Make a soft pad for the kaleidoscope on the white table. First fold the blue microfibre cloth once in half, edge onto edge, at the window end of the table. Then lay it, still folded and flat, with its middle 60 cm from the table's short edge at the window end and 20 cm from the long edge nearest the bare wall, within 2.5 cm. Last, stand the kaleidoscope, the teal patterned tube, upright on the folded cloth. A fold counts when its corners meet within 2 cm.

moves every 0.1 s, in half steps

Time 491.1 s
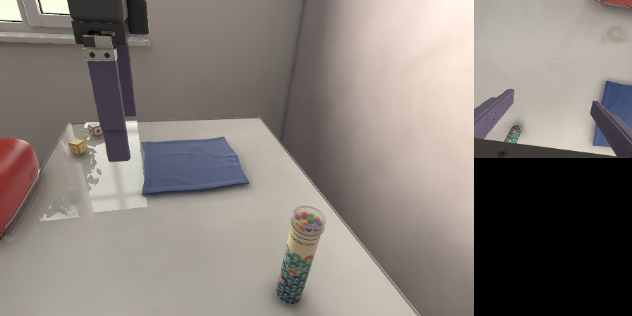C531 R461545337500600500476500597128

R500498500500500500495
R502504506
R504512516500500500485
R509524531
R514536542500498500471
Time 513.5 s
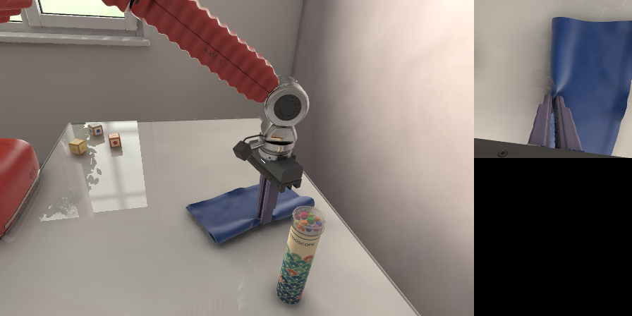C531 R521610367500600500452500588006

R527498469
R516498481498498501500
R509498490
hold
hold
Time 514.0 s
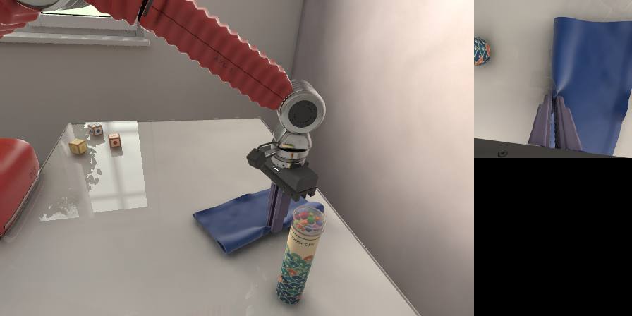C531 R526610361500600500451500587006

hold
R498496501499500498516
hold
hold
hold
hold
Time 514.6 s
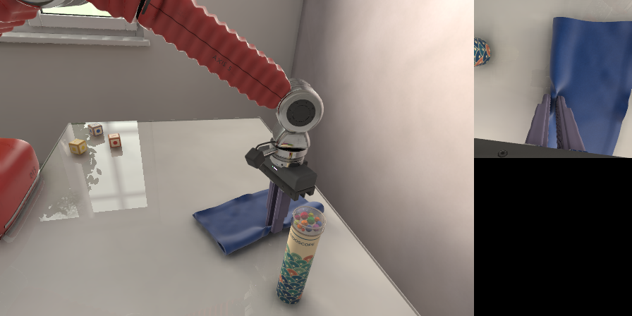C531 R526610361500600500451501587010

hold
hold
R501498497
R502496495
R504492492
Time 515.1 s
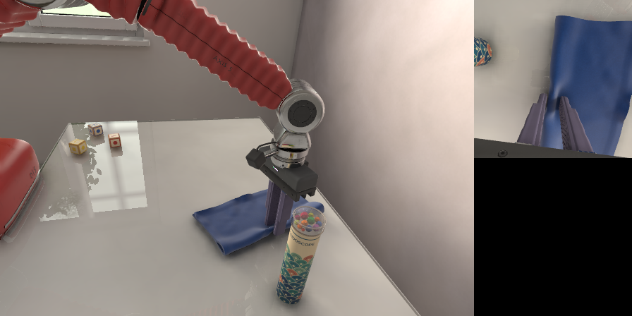C531 R527610360500600500451501587022

R505488490500500500504
R505480490
R502470495500500500509
R497450499501504497500
R493432498500508496514
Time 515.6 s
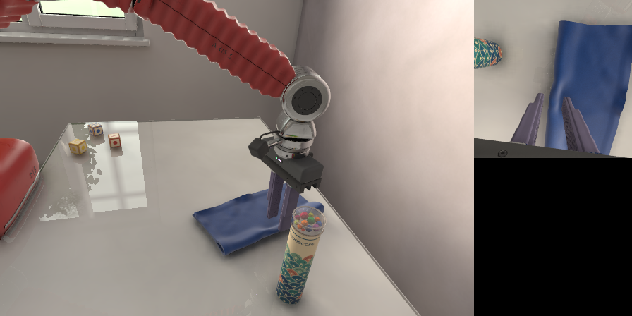C531 R527604359501600500451501587031

R485418495501516491500
R478416493499524485506
R472422489500532483500
R474436488499534481507
R480448482499534481500
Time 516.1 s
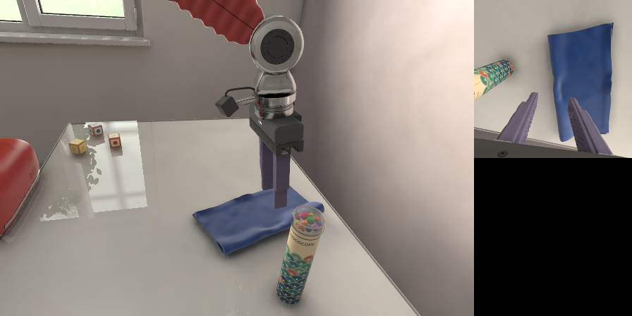C531 R522585356514599498472506596051

R483454478497532482507
R486460475499532481500
R488464474499534481507
R489468472499534481500
R491470471497534482508
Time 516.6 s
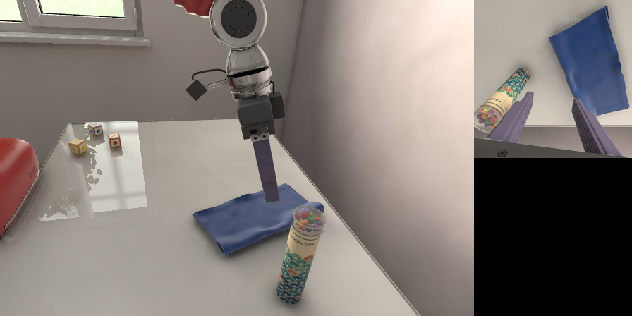C531 R519575350530595490506509599069

R493472471497532482500
R495472470499532481508
R494474468499534481500
R492474467499534481507
R493474469499532481500
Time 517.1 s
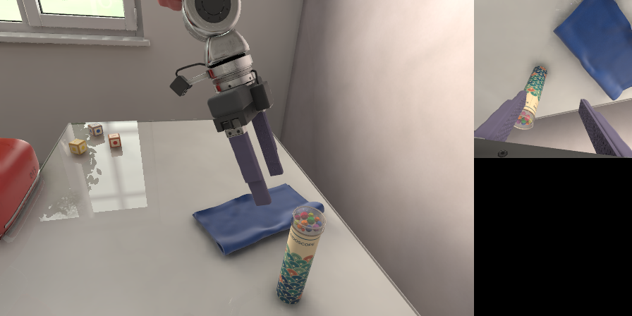C531 R517569342540589480533506594088

R493476469497532482505
R495478470497530482500
R495480474498526484500
R495484481500520487500
R498488488500514494500
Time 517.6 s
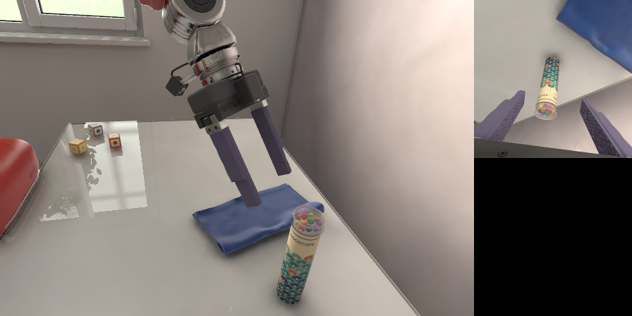C531 R516564336547583468556500583093

R497494493499508496500
R499496496499504498503
hold
hold
hold
hold
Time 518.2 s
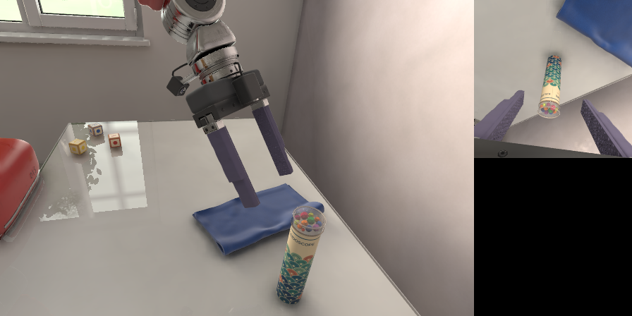C531 R516563334547582466559500581096

R505508496
R511518489500500500493
R519534482
R525542476500500500492
R536558470
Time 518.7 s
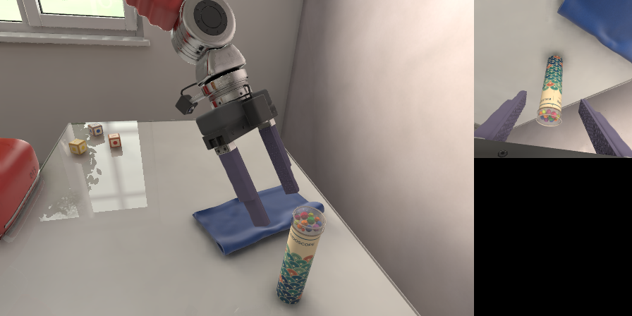C531 R519570331546582466559500581088

R541566466500500500492
R542572465
R540568464499500498492
R536560470
R530548476499498498496
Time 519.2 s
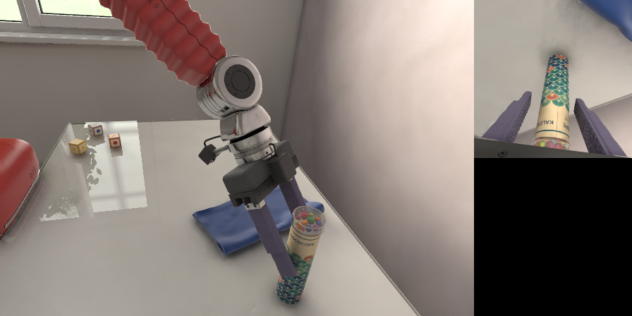C531 R530588323546582466559500581072

R522532483
R513520489
hold
hold
R500498500
R500498500500500500492
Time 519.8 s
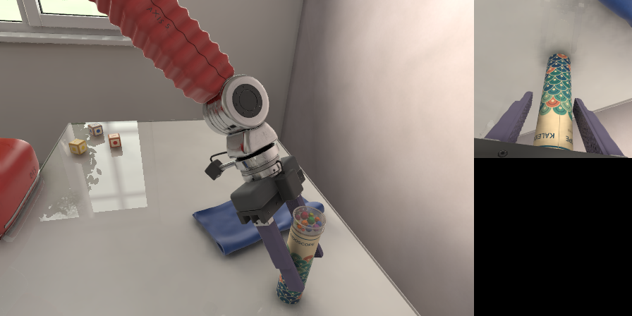C531 R533593320547582466558500581068

hold
hold
hold
R498498501500500500492
hold
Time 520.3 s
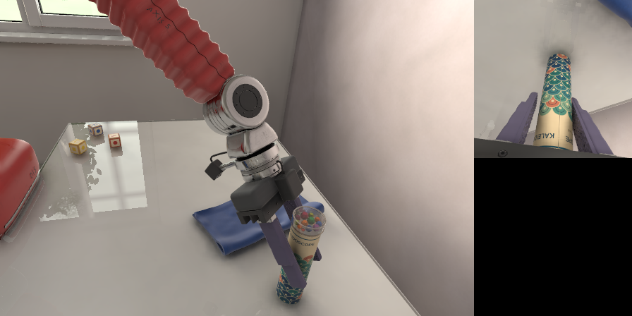C531 R533593320547582466558500581052

R500498500500500500492
hold
R500498500500500500492
hold
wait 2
R500482500
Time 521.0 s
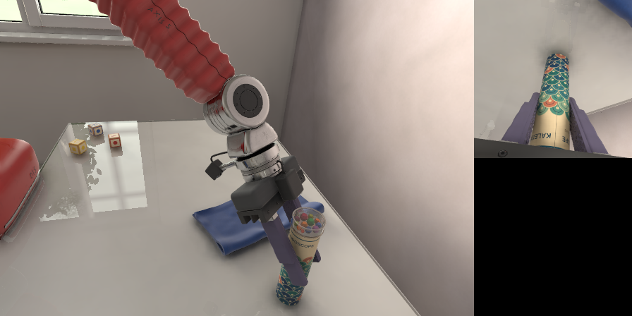C531 R533593320547582466558500581044

R498464501
R498440507
R496428518500498500500
R490434553500492500500
R483454585500486500500
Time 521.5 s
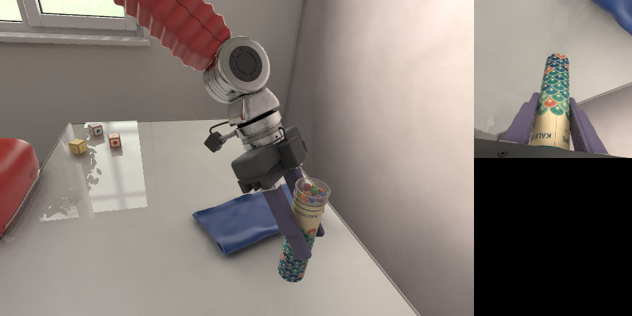C531 R532580325548582468557500583044

R479478608500484500500
R476490614501484502500
R477498615501482502500
R478496617500482500500
R475500616500482500500
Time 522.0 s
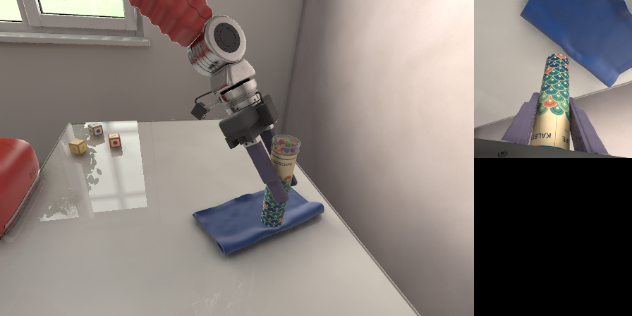C531 R527578354552582474544501590044

R477504611502484499500
R482524590503486501500
R486546565501490502500
R491554533
R498546511502498499500
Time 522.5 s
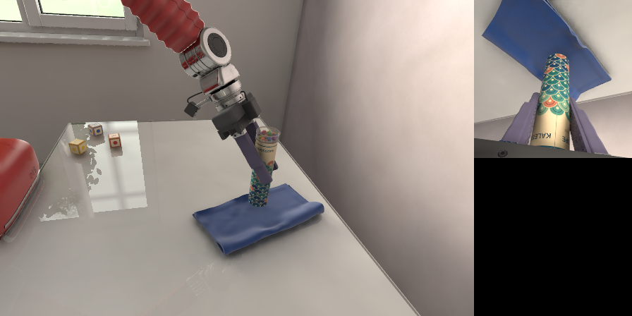C531 R523585374554582480534501594044

R500534500
R499522498
R497510499
hold
hold
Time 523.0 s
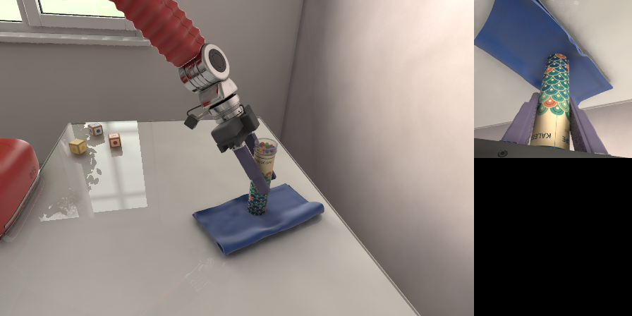C531 R523591374554582481534500594044

hold
R500498500500500500524
hold
hold
hold
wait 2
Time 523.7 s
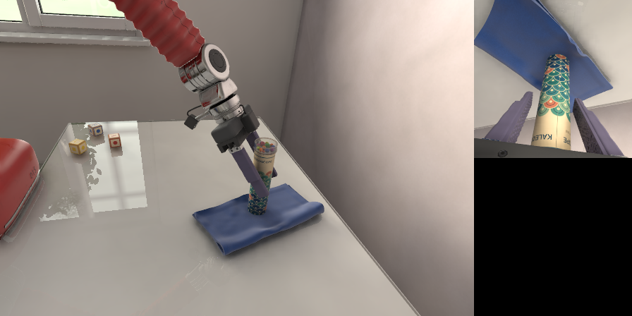C531 R523591374554582481534500594068

R498496501
R492488501
R484476504500500500508
R474458510
R466444513500500500517
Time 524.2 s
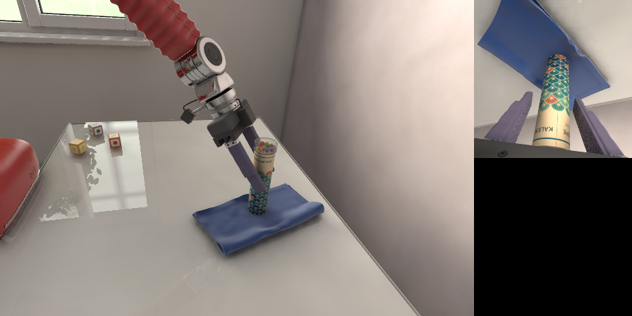C531 R521588375554582481534500594068

R454430515
R449422517500500500512
R445416518
R448420520499500503505
R454430515
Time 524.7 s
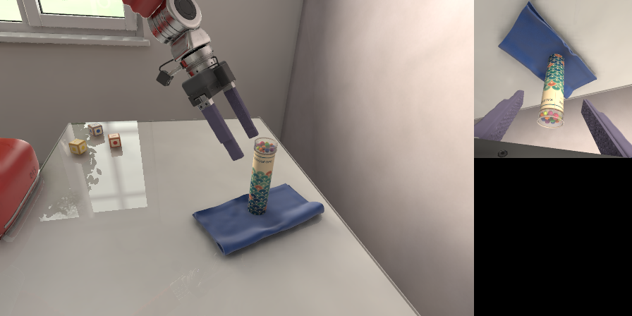C531 R509570379555582481534500594097

R463444514
R473458508500500500500
R482472504
R492486501
R499492503500500500503
